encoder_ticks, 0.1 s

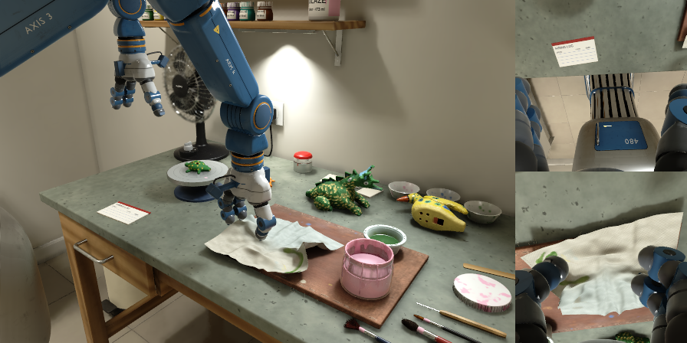R joints 9 45 -10 97 -18 33 -79, 495 -295 115, 2 3 -100, 22 98 4, 58, tips 0 -40 116, 15 41 118, -15 40 118. L joints -29 41 -16 86 -10 60 112, 514 50 298, 0 0 -100, 0 -100 0, 115, tips 0 72 116, 15 -71 117, -15 -71 117. Torso joints 253. Camera -23 -741 491, 72 59 -37, 63 -78 -1
2155,2562,1933,3149,1838,2426,1151,58,0,-40,116,15,41,118,-15,40,118,1718,2513,1867,3031,1931,2731,3321,115,0,72,116,15,-71,117,-15,-71,117,253

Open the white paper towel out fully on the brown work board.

2154,2568,1919,3158,1872,2393,1220,48,0,-37,116,15,39,118,-15,38,118,1718,2513,1867,3031,1931,2731,3321,115,0,72,116,15,-71,117,-15,-71,117,253
